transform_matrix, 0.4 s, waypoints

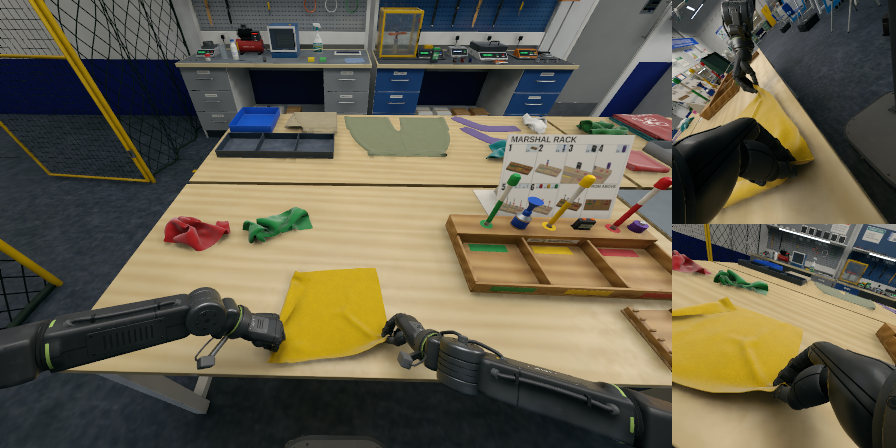R 356 -122 28, 1 42 -91, 100 -1 0, 0, tips 13 37 104, 18 46 105, 3 45 104, -11 40 102, -23 42 92. L 339 148 18, 0 -1 -100, -8 100 0, 0, tips 13 -34 106, 18 -43 106, 3 -41 107, -11 -39 102, -23 -39 92. Base. Head 0 45. Camera 134 0 636, 71 0 -71, 0 -100 0
right matrix: 0.011 1.000 0.010 0.356 0.906 -0.015 0.423 -0.122 0.423 0.005 -0.906 0.028; gripper: 0.000; thumb: 0.013 0.037 0.104; index: 0.018 0.046 0.105; middle: 0.003 0.045 0.104; ring: -0.011 0.040 0.102; little: -0.023 0.042 0.092
left matrix: -0.997 -0.075 -0.003 0.339 -0.075 0.997 -0.005 0.148 0.004 -0.005 -1.000 0.018; gripper: 0.000; thumb: 0.013 -0.034 0.106; index: 0.018 -0.043 0.106; middle: 0.003 -0.041 0.107; ring: -0.011 -0.039 0.102; little: -0.023 -0.039 0.092
base: 0.000 0.000 0.000
head: -0.001 0.786

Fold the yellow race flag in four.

right matrix: 0.012 1.000 0.010 0.359 0.895 -0.015 0.446 -0.122 0.446 0.003 -0.895 0.037; thumb: 0.014 0.046 0.100; index: 0.017 0.039 0.103; middle: 0.004 0.044 0.104
left matrix: -0.992 -0.119 -0.039 0.341 -0.118 0.993 -0.015 0.149 0.040 -0.010 -0.999 0.023; thumb: 0.014 -0.051 0.100; index: 0.017 -0.035 0.103; middle: 0.003 -0.035 0.104; ring: -0.011 -0.038 0.102; little: -0.023 -0.040 0.092
